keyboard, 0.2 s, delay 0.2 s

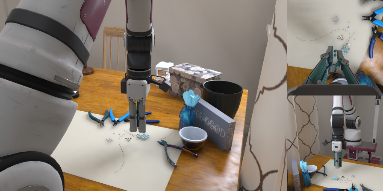R -8 377 663, 0 100 1, 16 -1 99, 11. Camera 447, 1 40 92, 100 -2 0

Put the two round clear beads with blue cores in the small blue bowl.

> d11 r2 x4
